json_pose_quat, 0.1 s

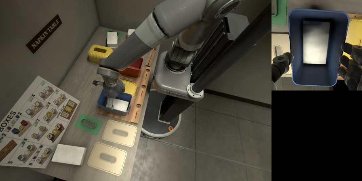R 365 270 160, 0 0 -100, 2 -100 0, 103, tips 0 -65 176, 30 62 178, 0 62 178, -30 62 178. Base. Camera 204 553 836, 7 -48 -88, -96 -26 7
{"arm": {"position": [0.365, 0.270, 0.160], "rotation": [0.001, 1.000, 0.012, 0.001], "gripper": 0.103, "thumb": [0.000, -0.065, 0.176], "index": [0.030, 0.062, 0.178], "middle": [0.000, 0.062, 0.178], "ring": [-0.030, 0.062, 0.178]}, "base": [0.000, 0.000, 0.000]}

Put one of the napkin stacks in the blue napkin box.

{"arm": {"position": [0.365, 0.272, 0.161], "gripper": 0.104, "thumb": [0.000, -0.064, 0.176], "middle": [0.000, 0.063, 0.178]}}
